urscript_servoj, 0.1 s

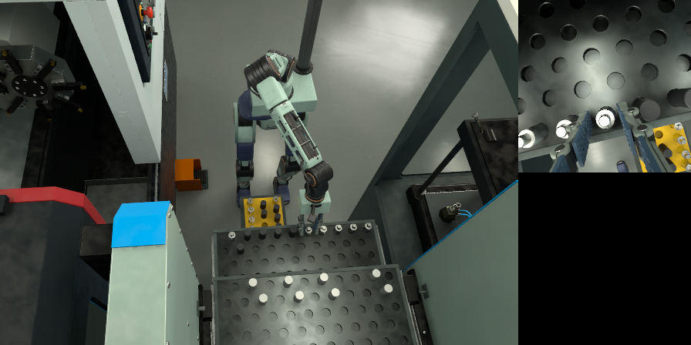R joints 29 43 50 85 -44 55 33, 653 21 312, 26 -1 -97, -5 -100 0, 38. Torso joints 456. Base. Camera 1144 -276 1723, -46 10 -88, 13 99 4
servoj([0.5147, 0.7569, 0.8758, 1.4891, -0.7611, 0.9592, 0.5810])
rq_move(185)
set_torso([0.456])
set_base([0.000, 0.000, 0.0000])

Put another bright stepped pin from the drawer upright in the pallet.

servoj([0.5159, 0.7574, 0.8735, 1.4942, -0.7625, 0.9524, 0.5825])
